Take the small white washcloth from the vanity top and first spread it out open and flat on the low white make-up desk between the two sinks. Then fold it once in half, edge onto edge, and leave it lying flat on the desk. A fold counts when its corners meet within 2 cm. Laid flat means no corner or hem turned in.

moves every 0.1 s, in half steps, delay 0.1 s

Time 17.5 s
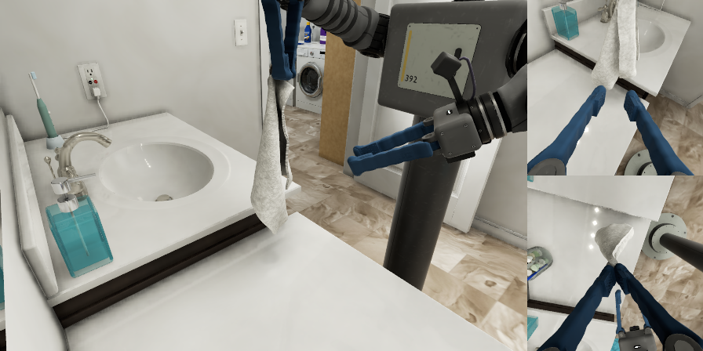C528 R508529384500600500549500587000e517492462 L537561370422550537543500590031e667537320

hold
hold
hold
hold
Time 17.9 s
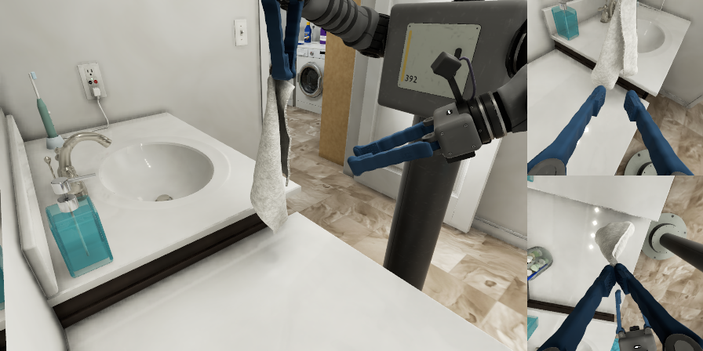C528 R508529384500600500549500587000e517492462 L537561370422550537543500590031e667537320

hold
hold
hold
hold
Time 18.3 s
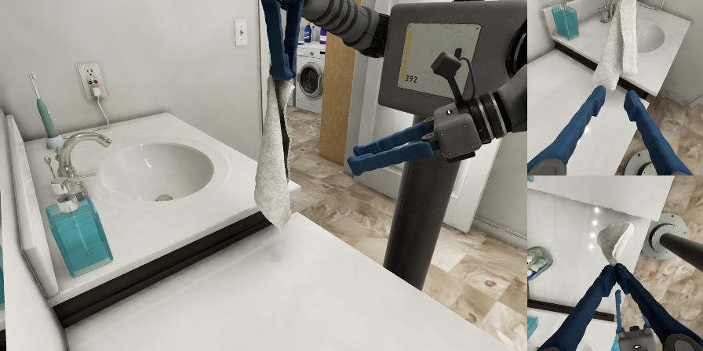C528 R508529384500600500549500587000e517492462 L537561370422550537543500590031e667537320

hold
hold
hold
hold
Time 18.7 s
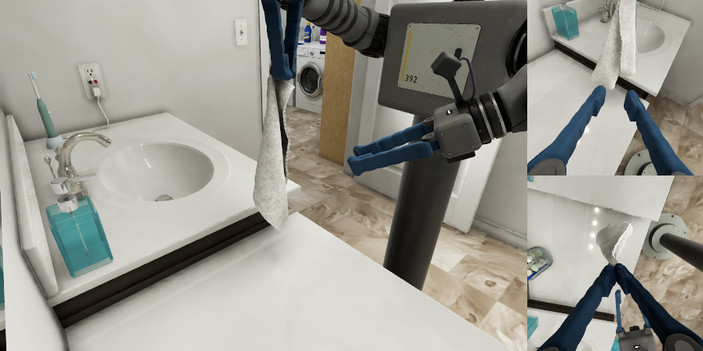C528 R508529384500600500549500587000e517492462 L537561370422550537543500590031e667537320

hold
hold
hold
hold
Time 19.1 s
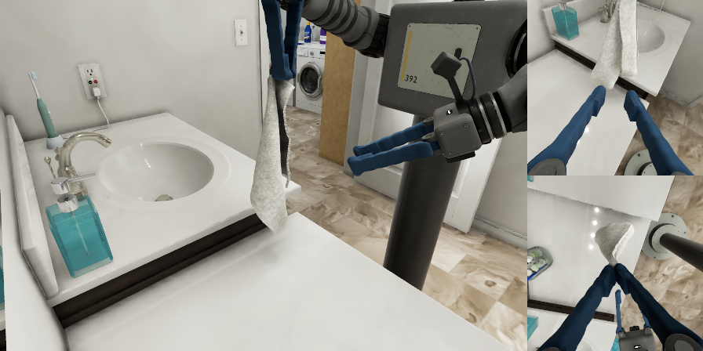C528 R508529384500600500549500587000e517492462 L537561370422550537543500590031e667537320

hold
hold
hold
hold
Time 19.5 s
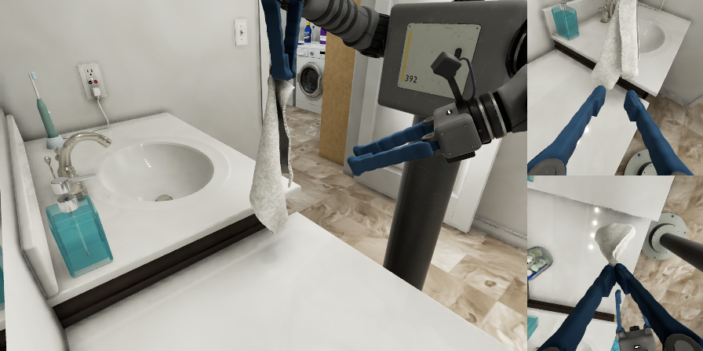C528 R508529384500600500549500587000e517492462 L537561370422550537543500590031e667537320

hold
hold
hold
hold
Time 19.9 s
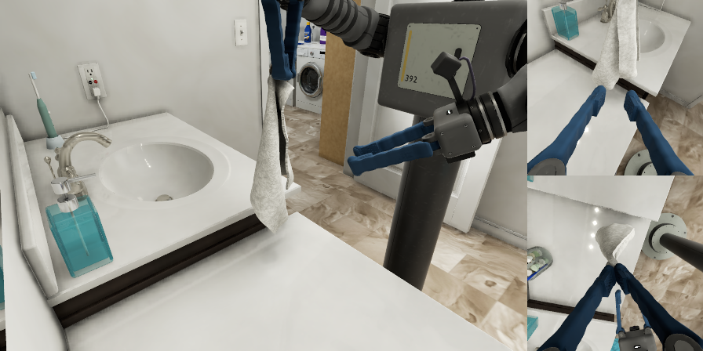C528 R508529384500600500549500587000e517492462 L537561370422550537543500590031e667537320

hold
hold
hold
R500500500500506500500 L499500504
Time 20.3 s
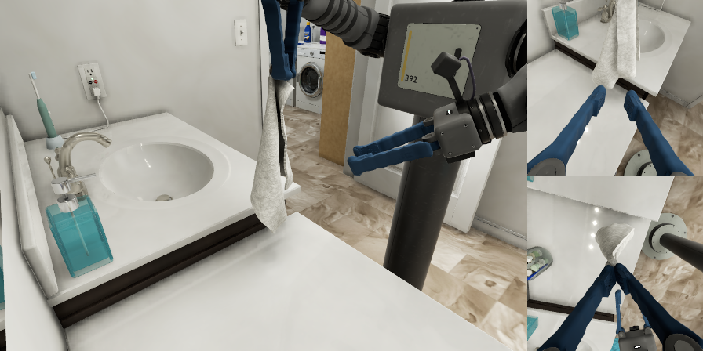C528 R508529384500600500549500587000e517492462 L537561370422550537543500590031e667537320

R500500500500512500500 L496502510
R500500500500524500500 L492504517
R500500500500534500500 L489506526
R500500500500544500500e501496501 L486508531
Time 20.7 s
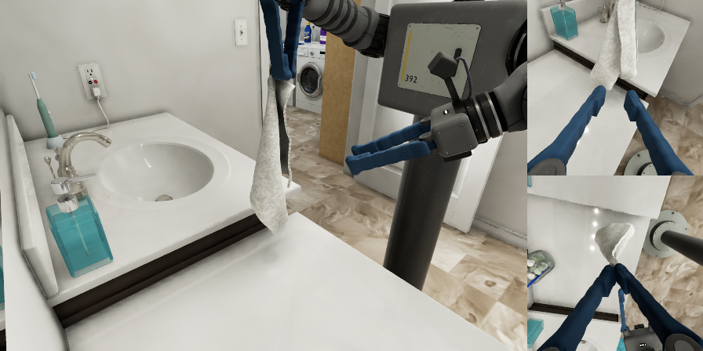C528 R508529384500600500557500582000e517492462 L536561372422550537543500590031e665538320

R500500500500550500500 L483510537
R500500500500552500500 L482510538
R500500500500538500500 L486508528
Le484502499
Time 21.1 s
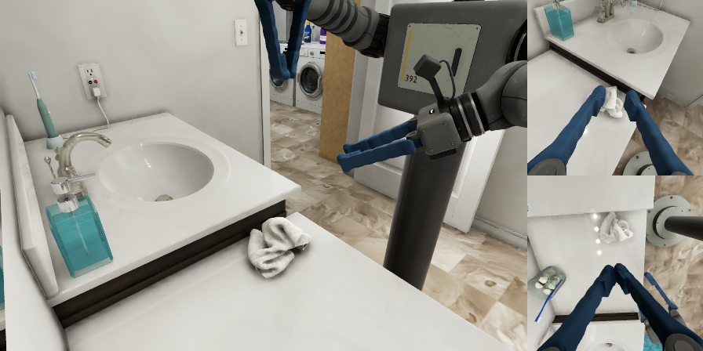C528 R508529384500600500576500565000e517492462 L534563378422550537543500590031e660541320

hold
hold
R500500500500502500500
hold
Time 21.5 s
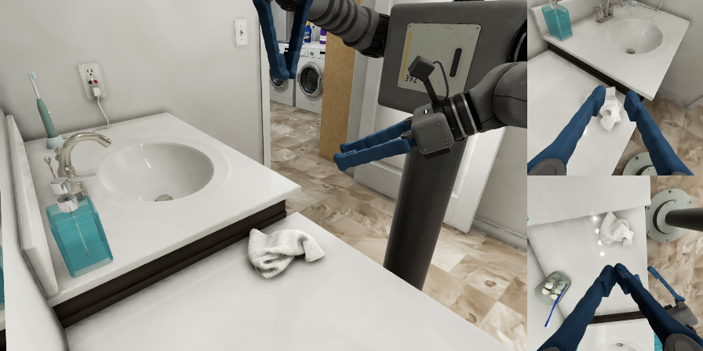C528 R508529384500600500579500562000e517492462 L533563379422550537543500590031e659540320

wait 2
R503516500500490500526 L513498493500500500497
R506534500500478500500 L527496484
R510568501500454500500 L553494468
R513596501500434500500 L576492454
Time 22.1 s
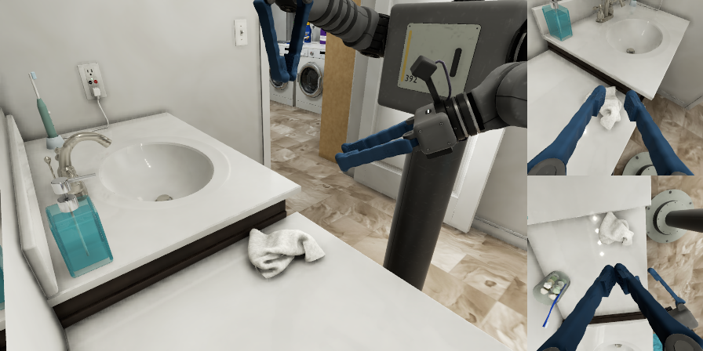C528 R508532384500600500575500566004e516494463 L535563377422550537543500590028e664538320

R517622503500418500500 L594490444
R520636503500410500500 L599488440
R525644503500404500500 L584490448
R528646500500404500500 L565492460
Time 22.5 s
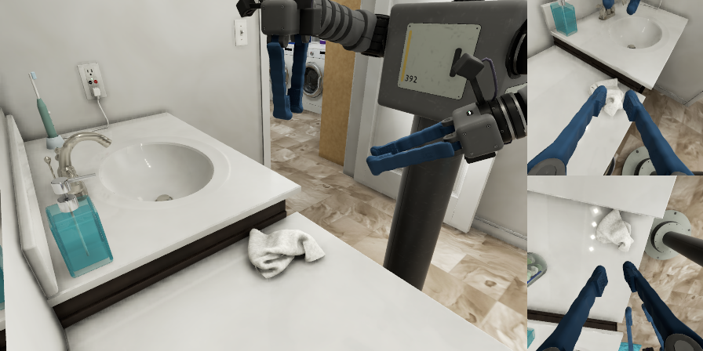C528 R510550384500600500542500591026e510506466 L549561369422550537543500591028e683528324

R537646500500406500500e482590507 L538494476
R542644497500408500500
R551642497500412500500
R555640495500414500500
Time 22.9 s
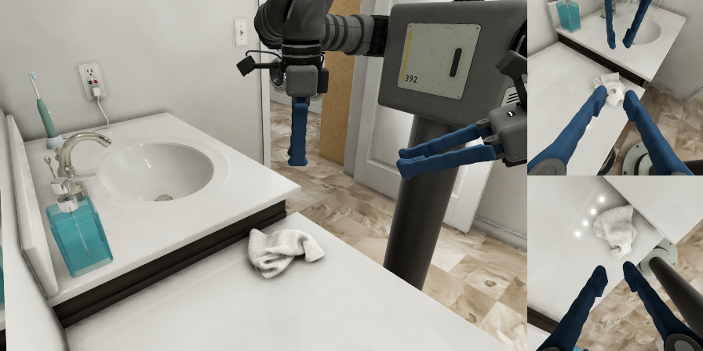C528 R516572384499600500493500600026e508519466 L555560365422550537543500590028e689524327

R557638494500418497500
R552636492500424497500
R541628495499440499500
R531618497500458500500
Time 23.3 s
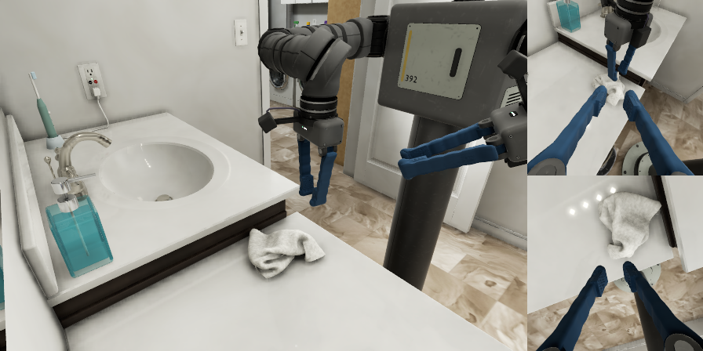C528 R524593383500600500452500588026e509530465 L555560365422550537543500590028e689524327

R518592498
R510568499500488500500
R503540500
hold
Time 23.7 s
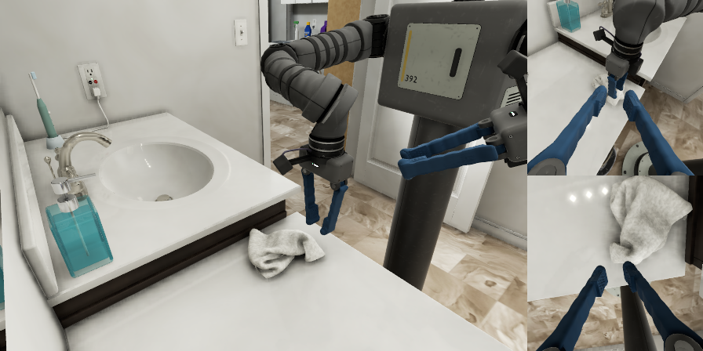C528 R527607383500600501440500580026e510537464 L555560365422550537543500590028e689524327

hold
hold
hold
R499512499500502500504
R497528500
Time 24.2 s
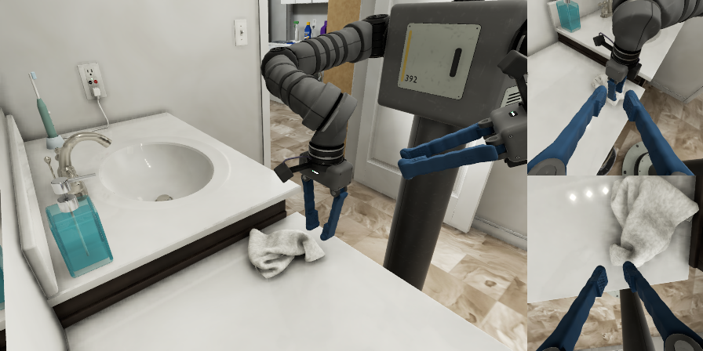C528 R527609383500600500440500580026e510538464 L555560365422550537543500590028e689524327

R497552500e504540504
R497570500497500500500
R497574500
R497568500
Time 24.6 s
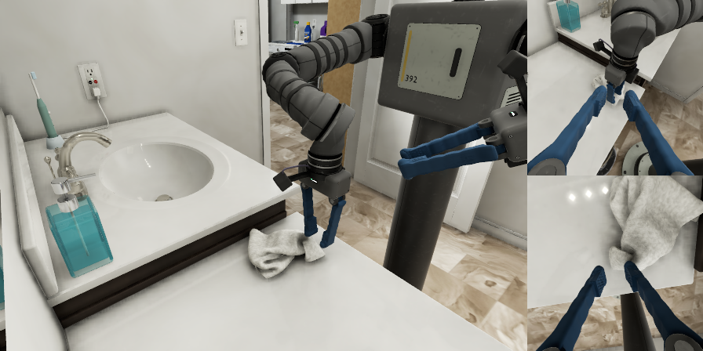C528 R527616383500600500440500580030e511544465 L555560365422550537543500590028e689524327

R497552500
R500538500
hold
hold
